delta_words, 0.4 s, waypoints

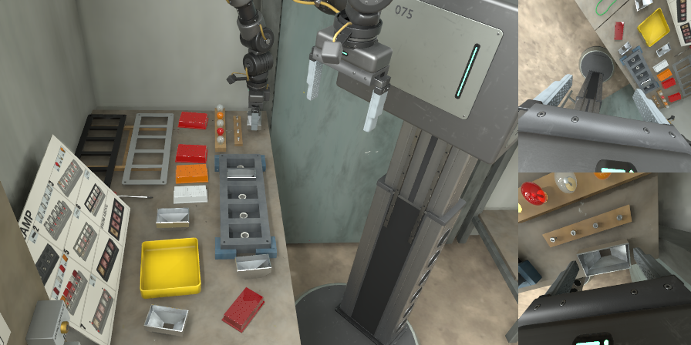R 38 919 1327, -1 100 0, 0 0 100, 100. L 161 426 658, 0 100 0, -70 0 71, 110. Base. Camera 967, 4 66 75, 100 -6 0

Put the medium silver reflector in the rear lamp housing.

R right 0 tipaway 0 close 23 L right 0 B500500500
